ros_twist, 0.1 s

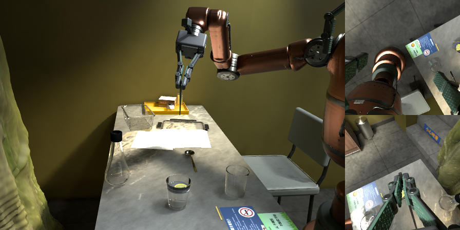R 521 -529 1150, 66 26 -70, 47 -87 12, 5. L 505 -75 1271, 0 0 -100, 0 -100 0, 138. Camera 1224 -24 1329, -76 -57 -31, -61 79 4

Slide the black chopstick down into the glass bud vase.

right_twist: {linear: {x: 0.047, y: -0.149, z: 0.045}, angular: {x: 0.25, y: -0.41, z: -0.15}}
right_gripper: {position: 0.000}
left_twist: {linear: {x: 0.000, y: 0.000, z: 0.000}, angular: {x: 0.00, y: 0.00, z: 0.00}}
left_gripper: {position: 0.138}
